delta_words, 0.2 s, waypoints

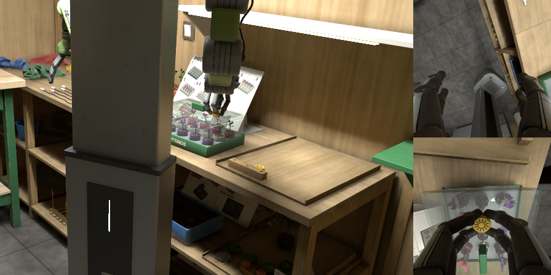R 75 493 1698, 0 100 0, -64 0 -77, 3, tips 20 -7 145, 18 11 145, -18 13 145, -18 -15 146. L -480 414 1731, 0 100 0, 94 0 35, 126, tips 18 74 147, 18 -74 147, -18 -74 147, -18 74 147. Base. Camera 1473, 3 33 94, 100 -8 0

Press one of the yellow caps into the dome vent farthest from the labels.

R right 2 near 1 close 3t499511494i500479490m500479490r500524489 L right 0 tipaway 0 B500500500
